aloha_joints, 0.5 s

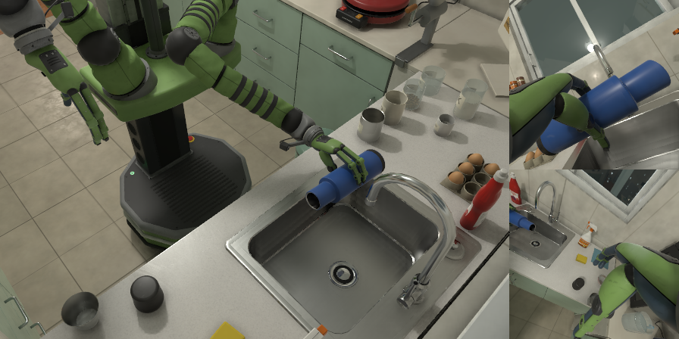R joints 19 -10 1 100 -5 49 -23, 498 -471 454, 0 0 -100, 100 0 0, 118, tips 15 -28 141, 23 110 144, 6 110 144. L joints -59 98 -71 100 28 -47 50, 820 49 118, 80 -6 -60, -60 -5 -80, 77, tips 15 4 146, 23 -87 144, 6 -88 144. Torso joints 496. Camera 1202 -651 1046, -48 44 -76, 67 74 1
[-1.036, 1.714, -1.234, 1.739, 0.493, -0.823, 0.881, 0.65, 0.015, 0.004, 0.146, 0.023, -0.087, 0.144, 0.006, -0.088, 0.144, 0.339, -0.167, 0.023, 1.745, -0.094, 0.847, -0.398, 1.00, 0.015, -0.028, 0.141, 0.023, 0.110, 0.144, 0.006, 0.110, 0.144, 0.496]

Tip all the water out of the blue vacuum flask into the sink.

[-1.059, 1.764, -1.281, 1.740, 0.493, -0.791, 0.811, 0.52, 0.016, -0.025, 0.149, 0.021, -0.059, 0.139, 0.006, -0.073, 0.141, 0.339, -0.168, 0.022, 1.749, -0.093, 0.844, -0.399, 1.00, 0.015, -0.028, 0.141, 0.023, 0.110, 0.144, 0.006, 0.110, 0.144, 0.497]
